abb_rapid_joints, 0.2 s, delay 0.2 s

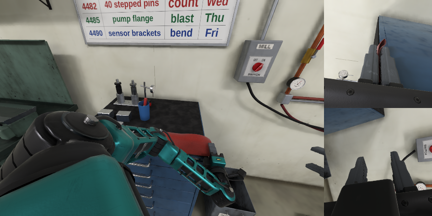R joints 106 27 -134 87 53 26 -36, 567 1 173, 33 89 -31, 24 24 94, 42. L joints 45 28 -90 82 -31 -108 -155, 521 269 4, 70 71 0, -1 1 -100, 7. Torso joints 263. Camera 92 74 467, 49 70 -51, 82 -57 0
T_ROB_R: MoveAbsJ [106.1,27.5,-134.4,86.9,53.3,25.5,-35.6], vmax, fine, tool0;
T_ROB_R: g_MoveTo 41.7;
T_ROB_L: MoveAbsJ [44.7,27.6,-90.4,82.2,-31.3,-107.6,-154.5], vmax, fine, tool0;
T_ROB_L: g_MoveTo 7.3;
Set_torso [262.9];

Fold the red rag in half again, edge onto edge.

T_ROB_L: g_MoveTo 4.8;
